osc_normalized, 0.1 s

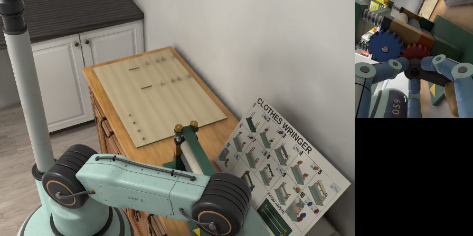R 347 -150 90, 9 100 -2, -7 -2 -100, 21, tips 0 -16 145, 16 10 145, -18 11 146. Base. Camera -50 -650 1061, 33 67 -67, 90 -44 1

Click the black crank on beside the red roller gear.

[-0.002, 0.011, 0.000, 0.000, 0.000, 0.000, 0.91, 0.000, 0.000, 0.000, 0.000, 0.000, 0.000, 0.000, 0.000, 0.000, 0.000, 0.000, 0.000]
